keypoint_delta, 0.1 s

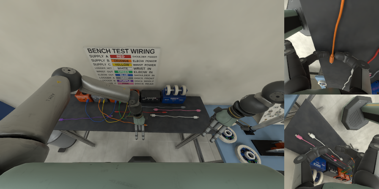R 398 543 216, -16 99 5, -59 -6 -80, 15, tips 0 -17 129, 23 103 129, 0 15 130, -23 103 129. L -2 705 269, 16 98 -8, 13 6 99, 12, tips 0 17 128, 23 -101 130, 0 -14 129, -23 -99 132. Base. Head 0 51. Camera 708, 0 78 63, 100 0 0

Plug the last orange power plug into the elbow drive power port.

R500500500498500496503500503t500500500i500500500m500500500r500499501 L500504499501499506500499497t500502501i500498498m500498502r500496496 B500500500 E500499
